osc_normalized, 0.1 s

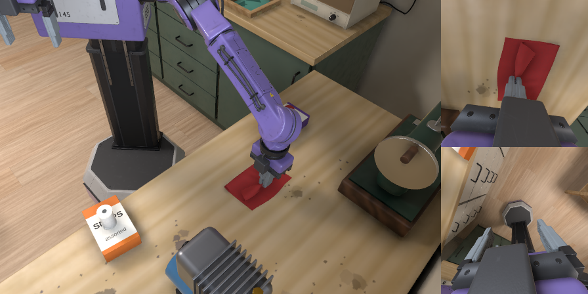R 419 -12 322, 0 0 -100, 0 -100 0, 94. L 568 541 25, 0 0 -100, -73 -69 0, 2. Camera 1099 400 763, -66 2 -75, -2 100 4

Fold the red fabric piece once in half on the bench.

[0.000, 0.000, 0.000, 0.000, 0.000, 0.000, -1.00, 0.014, 0.012, -0.006, 0.000, 0.000, 0.000, 0.38]
